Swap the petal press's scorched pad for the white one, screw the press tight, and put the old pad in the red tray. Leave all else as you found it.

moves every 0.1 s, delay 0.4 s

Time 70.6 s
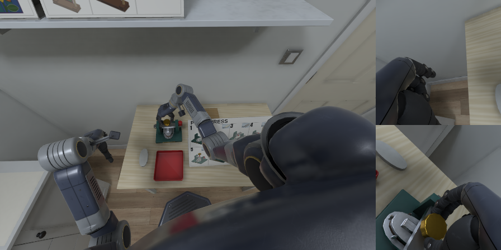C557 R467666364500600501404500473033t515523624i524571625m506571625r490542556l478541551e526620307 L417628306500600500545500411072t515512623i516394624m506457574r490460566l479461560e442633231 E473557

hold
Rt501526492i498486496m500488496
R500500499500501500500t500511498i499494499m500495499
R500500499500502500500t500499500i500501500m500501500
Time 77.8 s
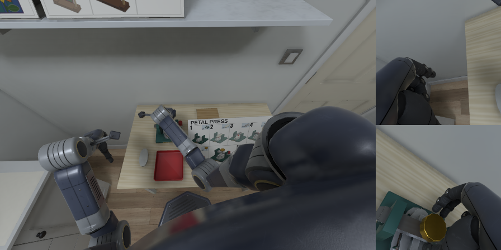C557 R468666365499600500516501599048t515515625i524579626m507578625r490541566l479539559e515628279 L417628306500600500545500411072t515512623i516394624m506457574r490460566l479461560e442633231 E473557

R500497498500530499500
hold
hold
hold
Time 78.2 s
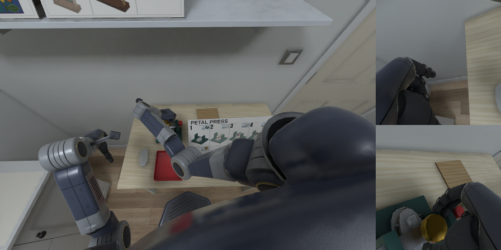C557 R468667365500600500583500556048t515515625i524579626m507578625r490541566l479539559e497616289 L417628306500600500545500411072t515512623i516394624m506457574r490460566l479461560e442633231 E473557

hold
hold
R500500500
hold
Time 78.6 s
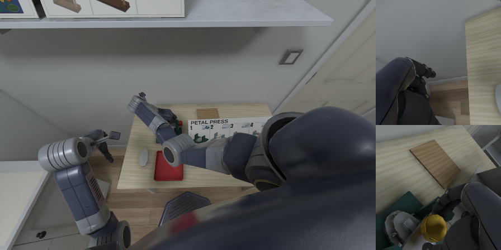C557 R468666364501600500595499533048t515515625i524579626m507578625r490541566l479539559e492609294 L417628306500600500545500411072t515512623i516394624m506457574r490460566l479461560e442633231 E473557

R501500500
hold
R501499499
hold
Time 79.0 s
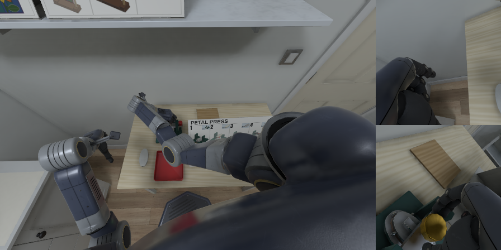C557 R467666364501600500594499533048t515515625i524579626m507578625r490541566l479539559e492608295 L417628306500600500545500411072t515512623i516394624m506457574r490460566l479461560e442633231 E473557

Rt500509500i500491500m500491500
R501500499500499501500t500513500i500487500m500488500
R501500499500496501500t500506500i500494500m500495500
R501500499500491500500t501508498i499498499m499497498r500500499
R501500499500479500500t502520494i498493497m499492496r500500497l500500498
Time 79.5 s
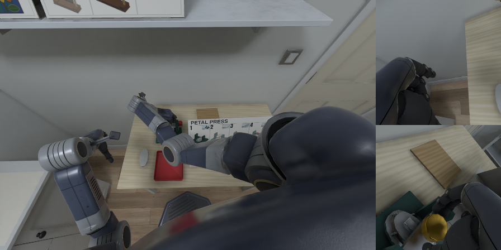C557 R467667364501600500594499533048t515515625i524578626m507578625r490541566l479539559e491608295 L417628306500600500545500411072t515512623i516394624m506457574r490460566l479461560e442633231 E473557

R501500499500462500500t502531489i498486496m499486494l501500497
R501499499500450500500t502530490r500500497
R501499499500446500500t501527492i499486497m500486496r500500497l501501497
R502499500501446500500t501530490i499484496m500485495
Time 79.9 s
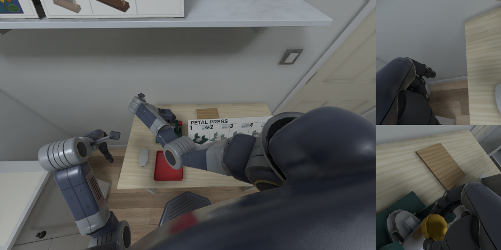C557 R467667364500600499590500543036t516521625i524572626m506572625r490541566l479539559e493610293 L417628306500600500545500411072t515512623i516394624m506457574r490460566l479461560e442633231 E473557

R501499500500446501500r500500497l500500498
R501499500500446500500i498485496r500501497l500500498
R501499500501447500500l500500498e531509502
R501499500500448501500t501530490r500501497l500501498e529505513
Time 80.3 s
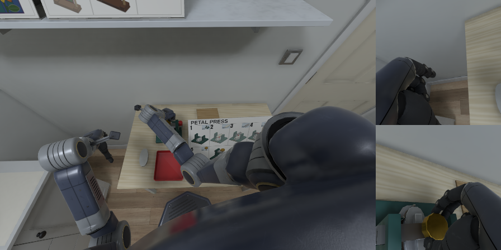C557 R467667364501600499538500593033t516523624i524571625m505571625r490540562l479540555e507624282 L417628306500600500545500411072t515512623i516394624m506457574r490460566l479461560e442633231 E473557

R501499500500449501500e524500522
R501499500500449501500e517496528
R501499500499448501500r500501499l500501499
R501499500500454501500
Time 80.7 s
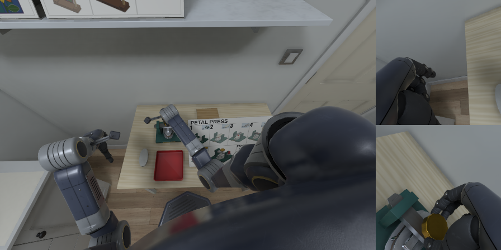C557 R467667364501600500459500591033t515523624i524571625m505571625r490541559l479540553e522631279 L417628306500600500545500411072t515512623i516394624m506457574r490460566l479461560e442633231 E473557

R500499500500474501500
hold
R500499500499499500500
hold
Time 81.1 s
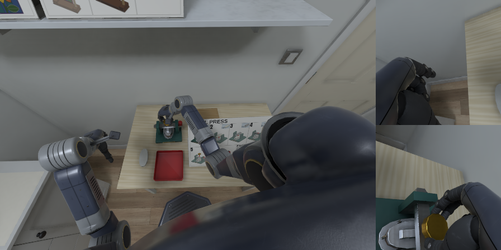C557 R467667364500600501407500538033t515523624i524571625m505571625r490542557l478541552e529629289 L417628306500600500545500411072t515512623i516394624m506457574r490460566l479461560e442633231 E473557

hold
R501498500
R501497500
R500495500t500529490r499501499
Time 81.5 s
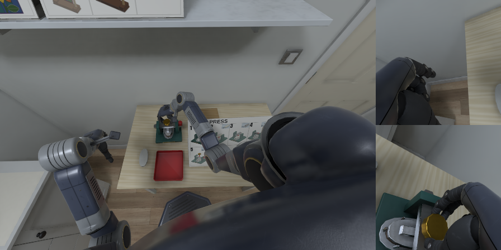C557 R467667364500600501403500523033t515523624i524571625m505571625r490542556l478541551e529628294 L417628306500600500545500411072t515512623i516394624m506457574r490460566l479461560e442633231 E473557

R500494500t499523494i499489498m501489497
R500493499t500523493
R501493499t501521494i499490498m501489497
R501493499
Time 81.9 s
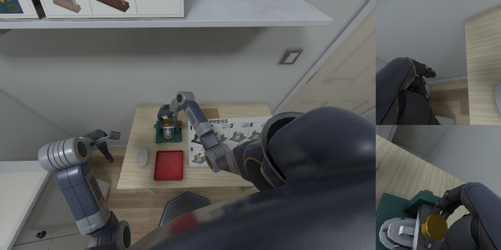C557 R467666364500600500403500524033t515523624i524571625m505571625r490542556l478541551e529628294 L417628306500600500545500411072t515512623i516394624m506457574r490460566l479461560e442633231 E473557

R501493499
R500493499
R500493499
R500493499t503523493i498489497m499487495
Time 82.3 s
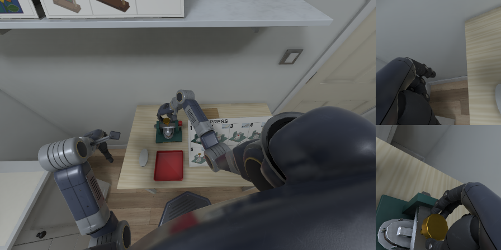C557 R467664364500600500403500524034t513523624i524571625m507572626r489543556l478541551e529627295 L417628306500600500545500411072t515512623i516394624m506457574r490460566l479461560e442633231 E473557

Rt503527492i498487497m499485495
Rt504530490i498485496m499484494
hold
hold
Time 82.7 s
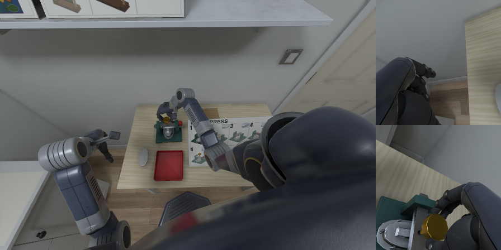C557 R467661364500600500403500524034t513523624i524571625m507572626r489543556l478541551e529627295 L417628306500600500545500411072t515512623i516394624m506457574r490460566l479461560e442633231 E473557

hold
hold
R501498498
hold
Rt505530490i497485496
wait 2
R502488500 L508505510500502500500t500495501i500505501
